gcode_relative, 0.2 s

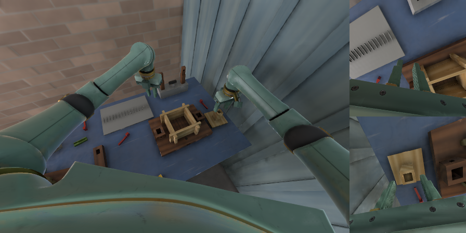R 539 -170 110, 0 0 -100, -49 87 0, 54. L 523 201 168, 0 0 -100, -8 -100 0, 23. Base. Camera 118 12 615, 54 9 -84, 17 -99 0

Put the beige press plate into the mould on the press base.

T1 G91 G1 X-0.6 Y-0.2 Z0.4
T2 G91 G1 X-0.3 Y-1.1 Z0.5
